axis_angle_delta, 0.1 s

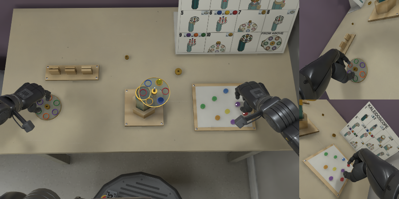R 507 -235 121, 0 0 -100, 85 52 0, 15, tips 15 25 125, 15 68 126, 7 44 75, -10 40 66, -22 39 60. L 352 420 52, 0 1 -100, -94 33 0, 17, tips 14 -24 124, 15 -70 125, 7 -43 74, -10 -41 66, -22 -39 59. Base. Camera 139 -16 1091, 30 7 -95, 25 -97 1

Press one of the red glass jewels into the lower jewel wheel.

right position: 0.2 -3.3 -2.3; rotation: -0.02 0.01 -1.00 2.2; gripper: 1.5; thumb: 0.0 0.0 0.0; index: 0.0 0.0 0.0; middle: 0.0 0.0 0.0; ring: 0.0 0.0 0.0; little: 0.0 0.0 -0.1
left position: 0.0 0.0 0.0; gripper: 1.7; thumb: 0.0 0.0 0.0; index: 0.0 0.0 0.0; middle: 0.0 0.0 0.0; ring: 0.0 0.0 0.0; little: 0.0 0.0 -0.1
base: 0.0 0.0 0.0
